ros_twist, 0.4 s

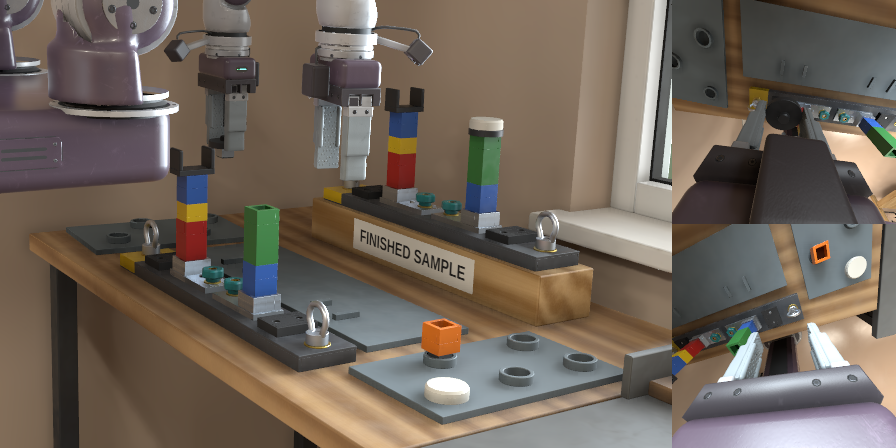R 332 -205 231, -1 2 -100, -17 -99 -2, 64. L 392 178 202, 0 1 -100, -5 -100 -1, 49. Base. Camera -398 -1258 448, 56 80 -22, 83 -56 4

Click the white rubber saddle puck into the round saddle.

right_twist: {linear: {x: 0.022, y: -0.257, z: -0.009}, angular: {x: -0.01, y: 0.00, z: -0.13}}
right_gripper: {position: 0.064}
left_twist: {linear: {x: -0.064, y: -0.249, z: 0.000}, angular: {x: 0.00, y: 0.00, z: 0.02}}
left_gripper: {position: 0.039}
cmd_vel: {linear: {x: 0.000, y: 0.000}, angular: {z: 0.000}}
